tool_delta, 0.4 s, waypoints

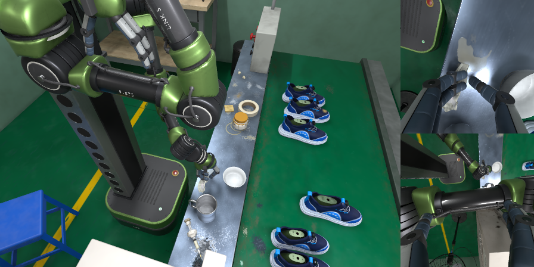R -186 281 467, 0 100 0, 96 0 -29, 126, tips 0 -75 146, 12 74 147, -12 74 147. L 25 914 521, 13 99 0, 99 -13 -2, 2, tips 0 11 145, 12 -8 146, -12 -8 146. Camera 1680, -1 77 64, 100 1 0

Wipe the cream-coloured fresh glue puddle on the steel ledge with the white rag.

R500501500 L487491504500500500506t500500500i500494503m500494503
